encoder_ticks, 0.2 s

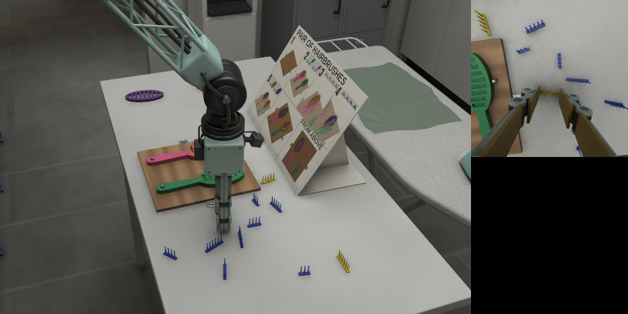R joints 10 47 93 0 39 4, 857 -149 912, 0 0 -100, -25 -97 0, 44. Torso joints 153. Base. Camera 577 -1039 1779, 26 76 -60, 95 -32 1
2165,2588,3111,2053,2494,2093,44,153,0,0,2048

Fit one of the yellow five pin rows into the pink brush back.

2165,2589,3111,2053,2493,2093,5,153,0,0,2048
